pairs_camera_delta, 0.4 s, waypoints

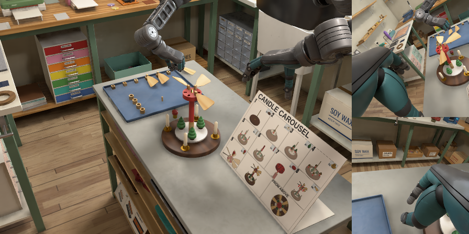R 2 -211 1569, 8 59 80, 98 10 -17, 9, tips 15 30 124, 15 64 125, 7 44 74, -10 40 66. L 253 -87 969, -13 74 66, 77 49 -40, 96, tips 15 12 123, 21 -106 124, 4 -106 125, -13 -107 122. Base. Camera 956, -1 -81 -58

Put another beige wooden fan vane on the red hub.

R: position x=-41 y=-34 z=+136 rotation rx=-0.4 ry=-15.7 rz=-11.0 grip=+1 thumb thumb_x=+0 thumb_y=+0 thumb_z=+0 middle middle_x=+0 middle_y=+0 middle_z=+0 ring ring_x=+0 ring_y=+0 ring_z=+0 | L: position x=+0 y=+0 z=+0 | base forward=+0 left=+0 turn_left=+0.0
